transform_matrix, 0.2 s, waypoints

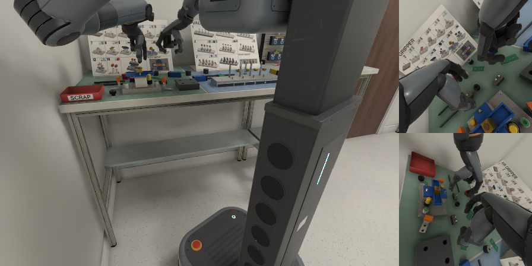R 510 -29 987, 1 1 -100, 89 46 1, 21, tips 17 21 108, 26 72 109, 6 44 75, -13 40 67. L 591 73 968, 0 0 -100, -83 56 0, 60, tips 17 -10 124, 27 -84 125, 6 -89 124, -13 -40 66. Base. Camera -278 454 1104, 68 -55 -48, -63 -78 1
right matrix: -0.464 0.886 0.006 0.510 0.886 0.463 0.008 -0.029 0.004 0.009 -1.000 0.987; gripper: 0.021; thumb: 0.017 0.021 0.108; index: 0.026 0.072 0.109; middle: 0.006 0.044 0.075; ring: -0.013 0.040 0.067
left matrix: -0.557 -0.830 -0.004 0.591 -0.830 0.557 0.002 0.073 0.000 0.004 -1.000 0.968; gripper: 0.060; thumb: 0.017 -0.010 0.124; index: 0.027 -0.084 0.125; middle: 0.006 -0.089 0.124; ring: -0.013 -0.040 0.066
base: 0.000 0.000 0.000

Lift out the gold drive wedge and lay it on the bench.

right matrix: -0.463 0.886 0.006 0.510 0.886 0.463 0.008 -0.029 0.004 0.009 -1.000 0.987; gripper: 0.020
left matrix: -0.431 -0.902 -0.012 0.538 -0.903 0.431 0.003 0.103 0.003 0.012 -1.000 0.968; gripper: 0.035; thumb: 0.017 -0.020 0.124; index: 0.026 -0.072 0.125; middle: 0.006 -0.071 0.124; ring: -0.013 -0.040 0.067
